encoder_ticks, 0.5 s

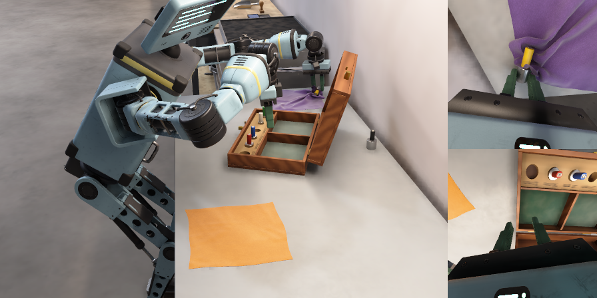R joints 136 46 -78 109 102 -104 59, 480 -209 172, 10 1 -99, -13 99 0, 40. L joints 115 44 -69 55 74 -93 83, 666 453 27, 13 2 -99, -96 26 -12, 23. Torso joints 330. Base. Camera 527 -1570 794, -12 88 -47, 99 12 -4
3596,2567,1166,3293,3208,860,2716,40,3352,2549,1267,2668,2887,993,2989,23,330,0,0,2048

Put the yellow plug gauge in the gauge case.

3595,2567,1166,3293,3208,860,2716,40,3323,2638,1290,2815,2849,1058,3113,13,330,0,0,2048
